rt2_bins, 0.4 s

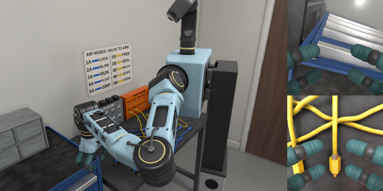R 343 -551 834, -12 11 -99, 66 75 1, 25, tips 19 -21 109, 19 20 109, -19 21 109, -19 -20 109. L 303 370 1030, 0 0 -100, 0 100 0, 34, tips 19 25 110, 19 -25 109, -19 -25 109, -19 25 110. Base. Camera -104 859 1549, 36 -86 -37, -93 -38 -2

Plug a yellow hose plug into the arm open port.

0 128 128 125 128 128 128 198 128 128 128 128 128 128 128 128 128 128 128 128 128 128 128 128 128 128 176 128 128 128 128 128 128 128 128 128 128 128 128 128 128 128
